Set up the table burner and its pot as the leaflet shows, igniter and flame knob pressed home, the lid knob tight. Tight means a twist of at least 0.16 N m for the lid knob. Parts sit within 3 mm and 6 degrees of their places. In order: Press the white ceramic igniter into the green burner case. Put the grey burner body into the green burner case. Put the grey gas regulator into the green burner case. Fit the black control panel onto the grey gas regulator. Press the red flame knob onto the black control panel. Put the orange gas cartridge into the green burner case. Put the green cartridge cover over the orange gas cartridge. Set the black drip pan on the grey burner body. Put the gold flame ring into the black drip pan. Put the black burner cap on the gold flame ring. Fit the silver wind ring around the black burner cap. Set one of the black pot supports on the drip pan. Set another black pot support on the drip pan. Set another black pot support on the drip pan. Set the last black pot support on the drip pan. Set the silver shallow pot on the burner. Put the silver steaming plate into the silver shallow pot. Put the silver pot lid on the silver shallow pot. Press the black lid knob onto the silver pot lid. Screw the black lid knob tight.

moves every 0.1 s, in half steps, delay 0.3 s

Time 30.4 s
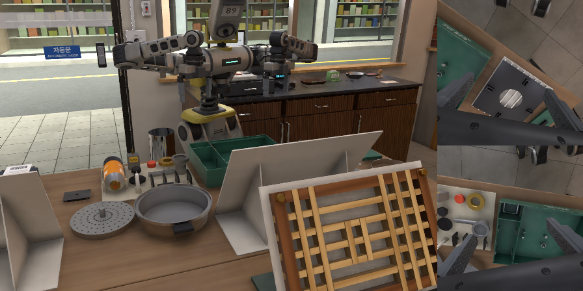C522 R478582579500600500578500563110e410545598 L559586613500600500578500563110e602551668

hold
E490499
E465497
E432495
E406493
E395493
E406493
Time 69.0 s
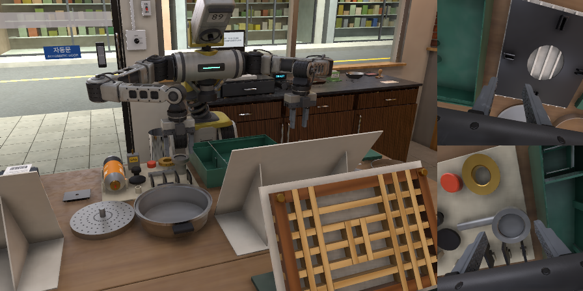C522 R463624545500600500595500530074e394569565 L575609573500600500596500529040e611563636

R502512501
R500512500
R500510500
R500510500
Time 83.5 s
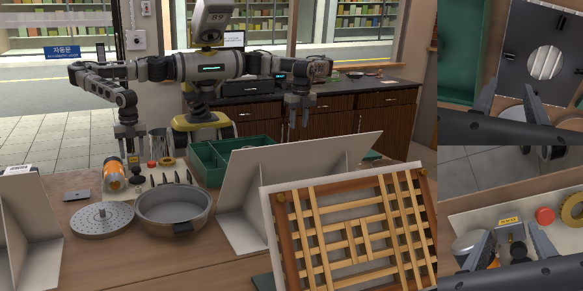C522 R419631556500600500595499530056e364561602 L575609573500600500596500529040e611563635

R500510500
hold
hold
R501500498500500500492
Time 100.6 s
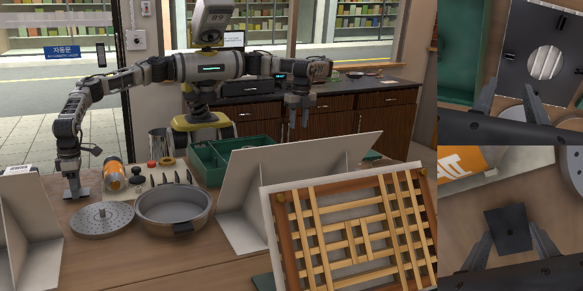C522 R384639505500600500526500403059e380571576 L575609573500600500596500529040e610564635

R511424504
R522438509
R538456520
R550472533
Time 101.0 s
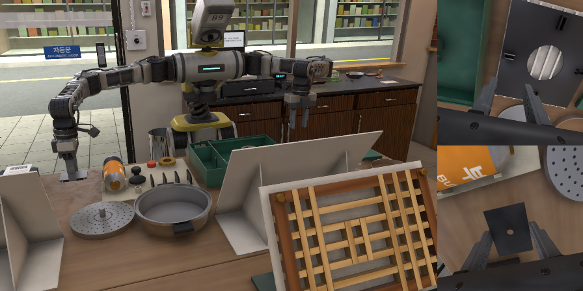C522 R384623505501600500526500403059e378565577 L575609573500600500596500529040e610564635

R561488545
R570496552500498500500
R573500555
R571500554
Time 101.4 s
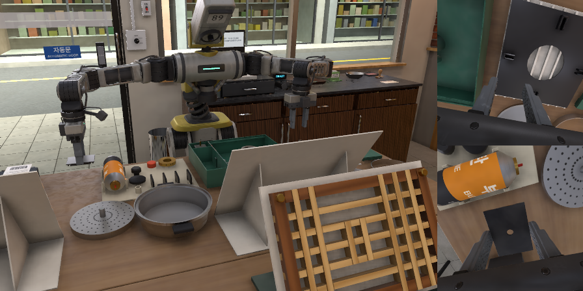C522 R391612510500600500526500403059e376563580 L575609573500600500596500529040e610564635

R569500554
R570502552503498499500
R570506550
R573508548
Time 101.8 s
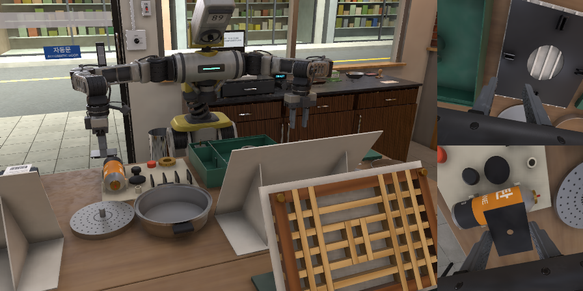C522 R407612521499600499527499404059e373563585 L575609573500600500596500529040e610564635

R570506550
R570502552
R570498550e513496479
R571498546500498500500
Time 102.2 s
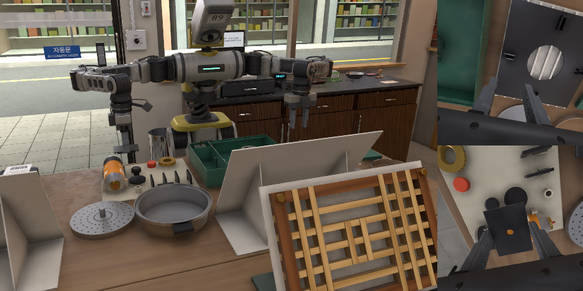C522 R422613532500600500528500404059e373564585 L575609573500600500596500529040e610564635

R571496546
R571498548
R569500547
R569502547501498498500
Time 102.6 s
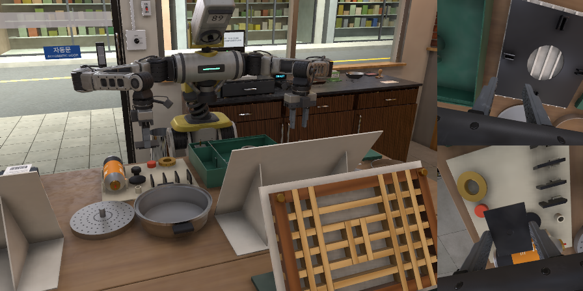C522 R438613543500600500528500404059e376563580 L575609573500600500596500529040e610564635

R569500547
R571498548
R572496550e565498454
R573496553500498500500
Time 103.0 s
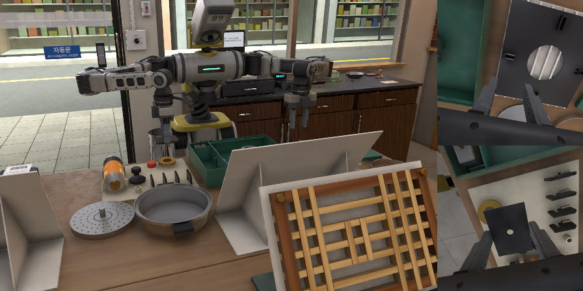C522 R451613552500600500528500404059e383565572 L575609573500600500596500529040e610564635

R577500556
R575506554
R554514536
R526520517
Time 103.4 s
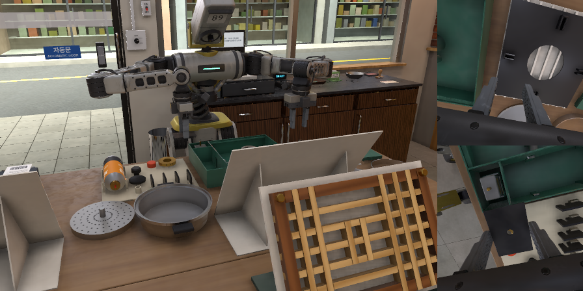C522 R469612565500600499530500404059e397565562 L575609573500600500596500529040e610564635

R509522505
R503520499
R501512498
hold
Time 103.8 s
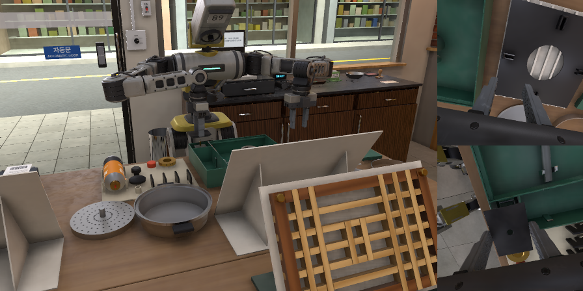C522 R480615573500600500530500405059e411567556 L575609573500600500596500529040e610564635

hold
hold
R499504502
R499508502
R500508500
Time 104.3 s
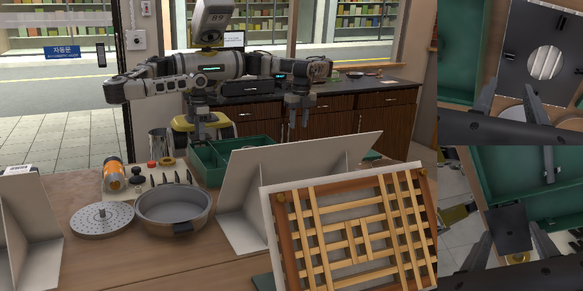C522 R481618573500600500530500405059e411568556 L575609573500600500596500529040e610564635

R500506500
R500506500
R498506499
R498508499
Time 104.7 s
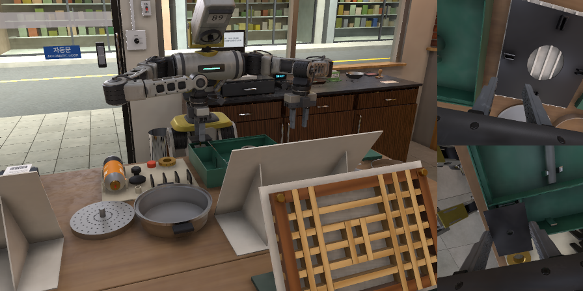C522 R481619573500600500530500405059e411569556 L575609573500600500596500529040e610564635

R497508501
R499506502
R499506502
R500506500
